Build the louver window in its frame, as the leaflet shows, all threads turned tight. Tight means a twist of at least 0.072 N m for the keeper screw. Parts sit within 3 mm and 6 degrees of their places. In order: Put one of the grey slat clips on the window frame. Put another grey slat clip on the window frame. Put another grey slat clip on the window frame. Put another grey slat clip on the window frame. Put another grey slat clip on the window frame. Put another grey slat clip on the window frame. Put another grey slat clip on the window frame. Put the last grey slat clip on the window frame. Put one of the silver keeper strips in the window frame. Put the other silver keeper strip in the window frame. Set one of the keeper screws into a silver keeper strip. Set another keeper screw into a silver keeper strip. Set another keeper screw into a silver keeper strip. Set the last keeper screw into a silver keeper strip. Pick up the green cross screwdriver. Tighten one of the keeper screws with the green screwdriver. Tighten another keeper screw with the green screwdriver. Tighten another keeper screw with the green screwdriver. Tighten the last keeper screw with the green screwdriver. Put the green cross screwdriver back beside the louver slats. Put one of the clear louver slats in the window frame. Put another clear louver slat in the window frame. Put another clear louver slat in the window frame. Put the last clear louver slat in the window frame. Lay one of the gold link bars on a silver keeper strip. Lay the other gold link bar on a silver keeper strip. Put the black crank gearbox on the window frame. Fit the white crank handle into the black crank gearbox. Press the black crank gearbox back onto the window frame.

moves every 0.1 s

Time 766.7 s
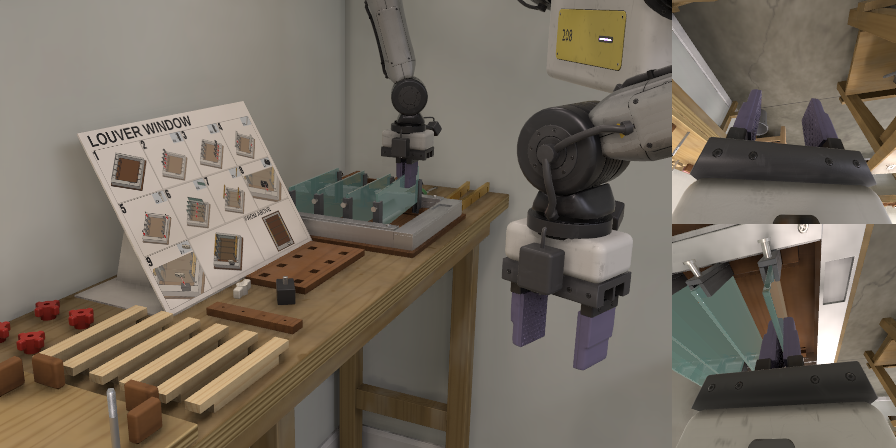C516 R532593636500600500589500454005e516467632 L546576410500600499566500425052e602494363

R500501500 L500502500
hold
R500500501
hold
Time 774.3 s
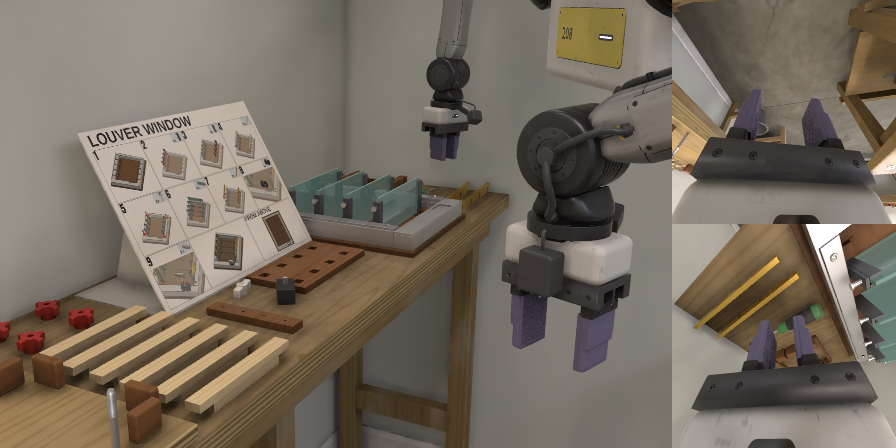C516 R556586672498600499420498440025e566460660 L546577410500600499566500425052e602494363

R507506509500519500500
R506506510500519499496
R506506510500519499500e508507504
R506507509500519500500
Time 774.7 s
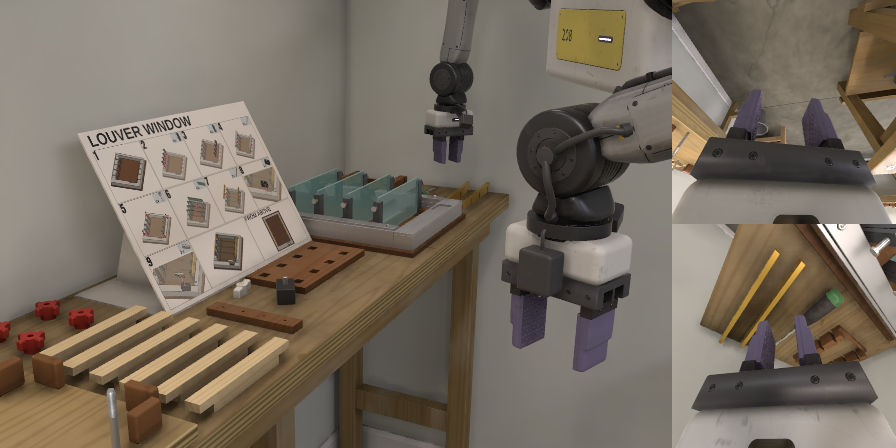C516 R558589676498600500406498465028e570463662 L546577410500600499566500425052e602494363

R507507509500519500505
R506506510500520500500e509508503
R506506510500519500500
R506506509500519499500
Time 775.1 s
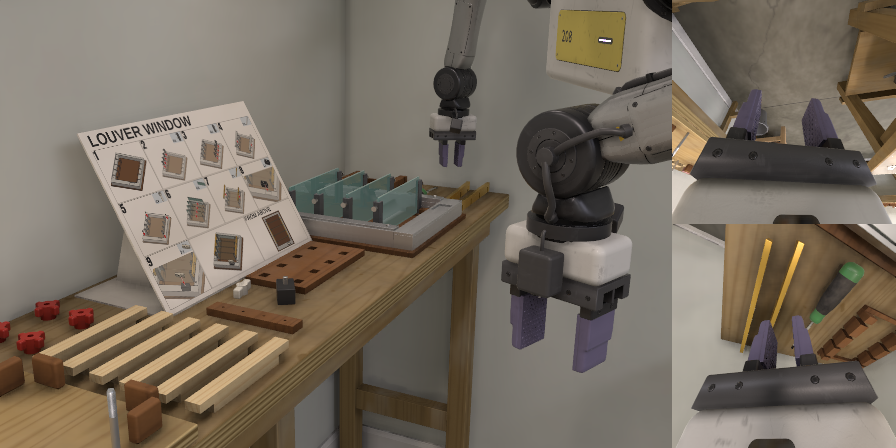C516 R561592680498600500400498493023e574466663 L546577410500600499566500425052e602494363

R506506509500519499500e507507503
R504506509500518500500
R506505509499517500500
R506504508500516499500
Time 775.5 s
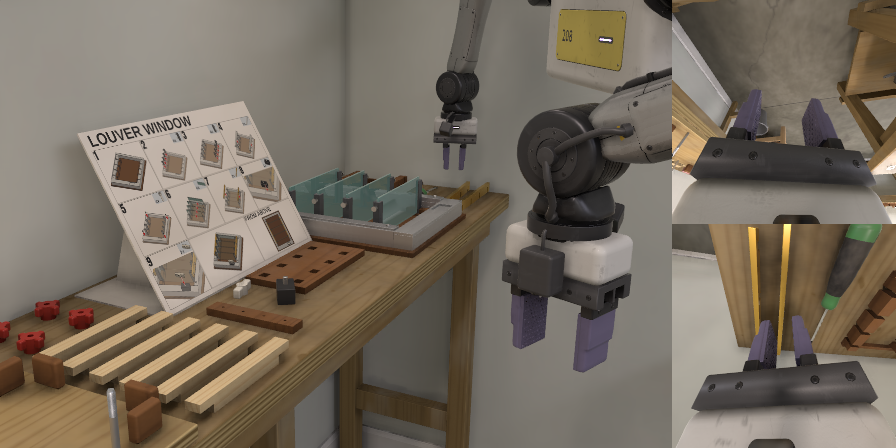C516 R563594684499600500402499520023e576469665 L546577410500600499566500425052e602494363

R505504507500514499500e506505502
R504505506500512500500
R504510504500510500500
R503515503500508500500
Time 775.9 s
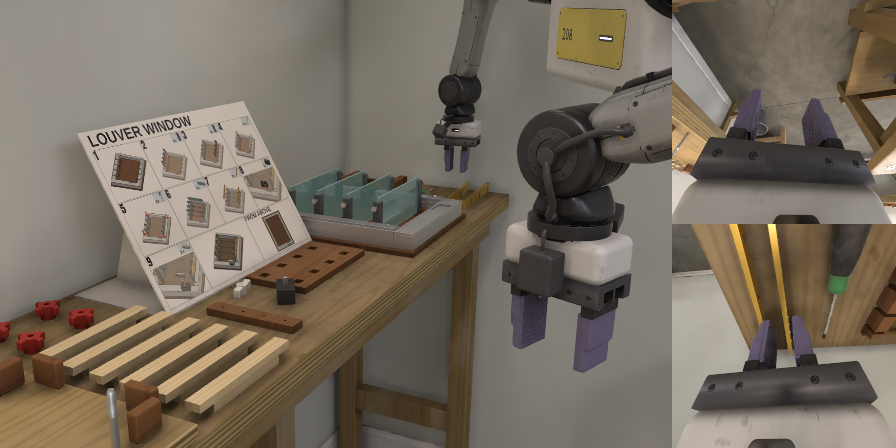C516 R565597687500600500408500538023e578472666 L546577410500600499566500425052e602494363

R501517502
R500516501
R500513500
R500510500
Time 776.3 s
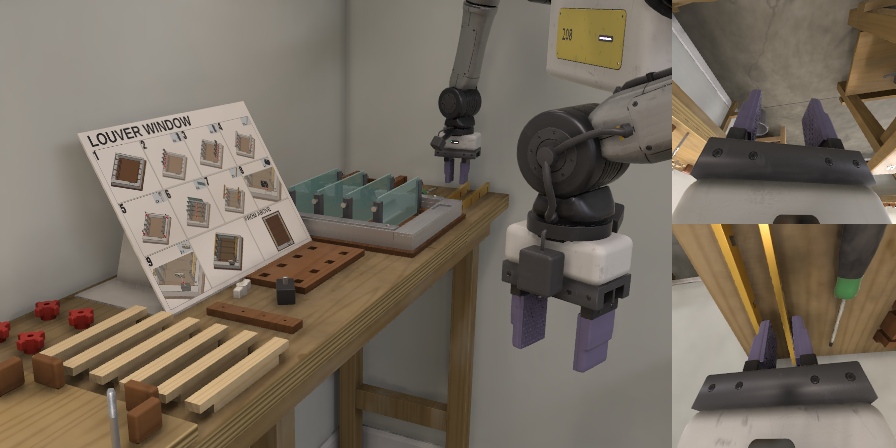C516 R566603687500600500409500541023e578479667 L546577410500600499566500425052e602494363

hold
hold
hold
R500504500500501500500
